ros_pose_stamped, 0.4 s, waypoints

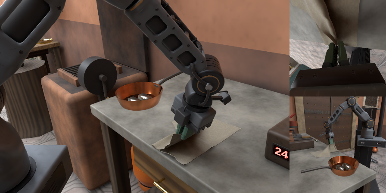R 297 -382 74, 25 26 -93, -64 -68 -36, 8. Camera -303 -389 452, 90 16 -41, 14 -99 -8
pose: {position: {x: 0.2974, y: -0.3817, z: 0.0744}, orientation: {x: -0.913, y: 0.365, z: -0.067, w: 0.170}}
gripper: {position: 0.0081}

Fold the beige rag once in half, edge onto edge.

pose: {position: {x: 0.2811, y: -0.3949, z: 0.0428}, orientation: {x: -0.897, y: 0.358, z: -0.098, w: 0.239}}
gripper: {position: 0.0070}
